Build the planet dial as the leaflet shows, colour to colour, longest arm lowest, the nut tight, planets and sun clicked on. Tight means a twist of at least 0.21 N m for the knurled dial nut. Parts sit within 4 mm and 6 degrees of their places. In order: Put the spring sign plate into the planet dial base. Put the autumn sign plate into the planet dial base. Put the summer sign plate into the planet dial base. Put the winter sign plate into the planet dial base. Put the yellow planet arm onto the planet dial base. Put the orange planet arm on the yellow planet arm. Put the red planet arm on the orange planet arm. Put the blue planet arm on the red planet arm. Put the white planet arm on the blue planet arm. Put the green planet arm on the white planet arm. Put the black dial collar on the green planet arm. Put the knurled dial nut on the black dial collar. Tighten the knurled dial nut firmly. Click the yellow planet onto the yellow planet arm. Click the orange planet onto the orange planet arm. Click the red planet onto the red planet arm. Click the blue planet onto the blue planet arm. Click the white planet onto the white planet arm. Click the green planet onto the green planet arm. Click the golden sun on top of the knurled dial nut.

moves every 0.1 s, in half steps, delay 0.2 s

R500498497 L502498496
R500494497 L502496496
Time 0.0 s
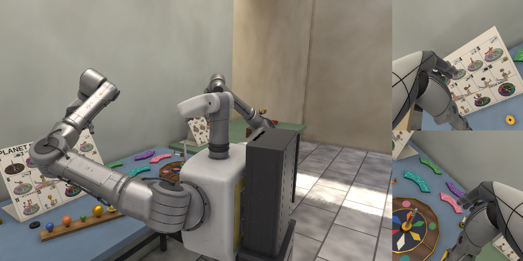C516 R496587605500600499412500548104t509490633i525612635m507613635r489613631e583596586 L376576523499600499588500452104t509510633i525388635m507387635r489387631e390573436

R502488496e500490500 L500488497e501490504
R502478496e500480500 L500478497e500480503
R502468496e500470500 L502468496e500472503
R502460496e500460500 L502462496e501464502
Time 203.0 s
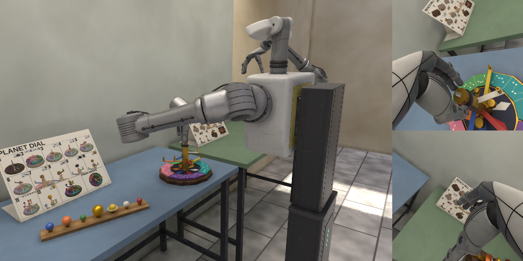C516 R580527664500600499420500560104t509490633i525612635m507613635r489613631e663536632 L479611591500600501521501402038t514476634i525422635m507422636r489457571e441570489

L503498497500416503500t501491500i500509500m500510500e545528579
L503498497498460504500t501494500i500509500m500504500
L500500497498514504500t500501500i500504500
L500500497500566503500t500499499i500499500m500501499
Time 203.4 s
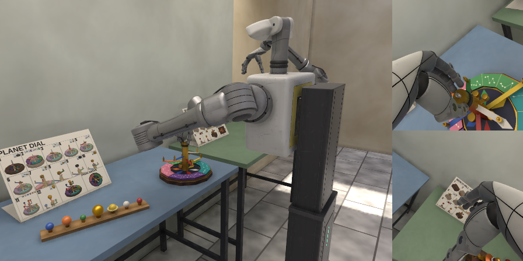C516 R580528664500600499420500560104t509490633i525612635m507613635r489613631e663536632 L479610591499600502578502437025t515471634i525429635m507430635r489457571e449578502

L501500494500596500500t501492498i500501499m500505499r500500499
L501498494500608500500t501486497i499505499m500508498r500500497
L499496496502610499500t501483496i499507498m500509497e460434437
L499498496500610497500t501485496r500500497
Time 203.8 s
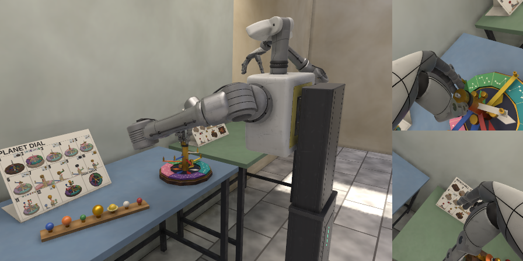C516 R579527663500600499420500560104t509490633i525612635m507613635r489613631e663536632 L480611591498600501529502404022t515469634i525431635m507430635r489456570e442571489

L499498496500606497500t501484496i499506498m499510496r500500497
L497498497502598496500t501485496r500500497e485402513
L496496498502592496500t501485496r500500497
L496496498500592497500t501484496r500499497
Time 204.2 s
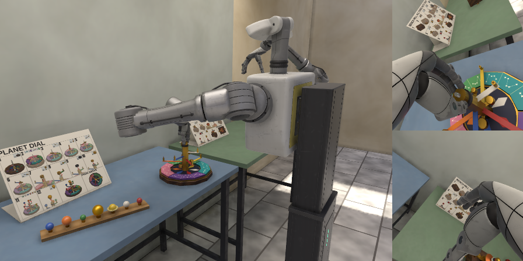C516 R580527664500600499420500560104t509490633i525612635m507613635r489613631e663536632 L480611591499600501461501408021t515468634i525432635m506431635r489456567e436552486

L497498500500594500500t501485496r500499497
L500496500500600497500t500485496r500499497
L500496500500606497500t500485496r500499497
L500498500499608498500t500485495
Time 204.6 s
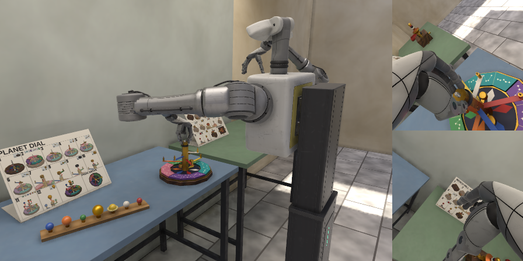C516 R580527664500600500420500560104t509490633i525612635m507613635r489613631e663536632 L480611590501600502408502462021t516468634i525431635m506431635r489455563e439549498

L502498499498610501500t500485495r500499499e559494612
L502498499498610501500t500486496i499507498r500499499e565480610
L502496499498610501500t500486496e569478601
L502496499498610501500t500486496e570456593
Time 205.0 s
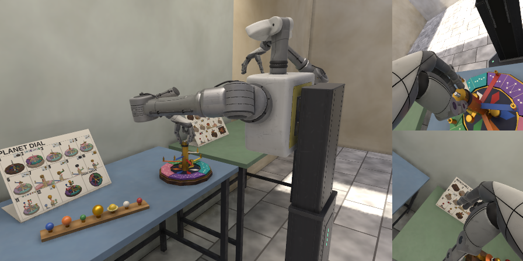C516 R580527664500600499420500560104t509490633i525612635m507613635r489613631e663536632 L480611590503600500408502540021t516468634i525432635m506430635r489454561e450549518

L504496499500608503500t500487497i500505499m500509497e569428586
L503496497500574503500t500495499i500502500m500504499e551436559
L502496496498530501500t500499500i500499500m500499500e528462531
L500496497498506501500t500500499
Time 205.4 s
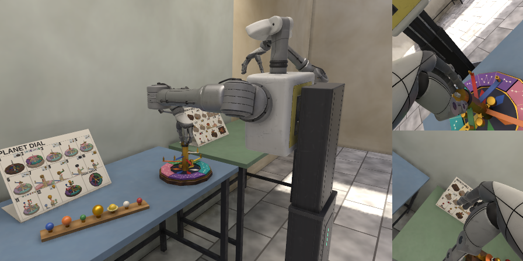C516 R580527664500600499420500560104t509490633i525612635m507613635r489613631e663536632 L480611590502600499453502588021t515469634i525432635m506431635r489454560e461538533

Li500498500m500499500
Lt500500499m500499500
Lt500502500i500497500m500498500
Lt499506500i500494500m500493499r500501502
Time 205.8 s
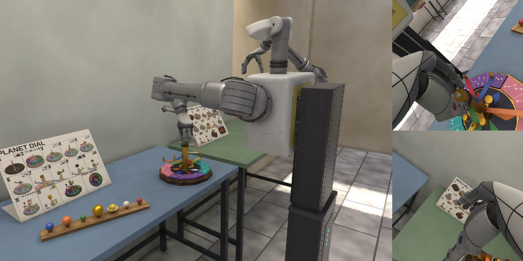C516 R580527664500600499420500560104t509490633i525612635m507613635r489613631e663536632 L480611590502600498459503591025t515470633i525430635m506429636r489454560e463536534

L502498496t499507501i500494500m500494500r500501506
Lt499504500m501496500r500501507
Li500498500r500501506
Lr500501505
